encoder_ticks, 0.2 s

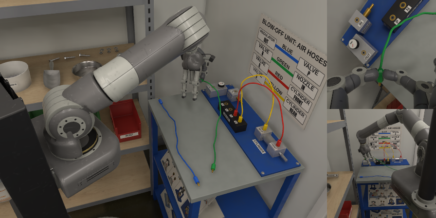R joints 19 62 56 86 122 -72 67, 741 124 121, 29 -18 -94, -93 -26 -24, 7, tips 0 -18 158, 30 114 165, 0 12 160, -30 112 166. Torso joints 855. Base. Camera -124 -590 870, 51 58 -64, 75 -66 1
2261,2753,2685,3028,3434,1227,2808,7,0,-18,158,30,114,165,0,12,160,-30,112,166,855,0,0,2048

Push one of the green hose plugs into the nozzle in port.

2267,2740,2670,3063,3292,1260,2780,0,0,-9,154,30,110,168,0,-1,153,-30,110,168,854,0,0,2048
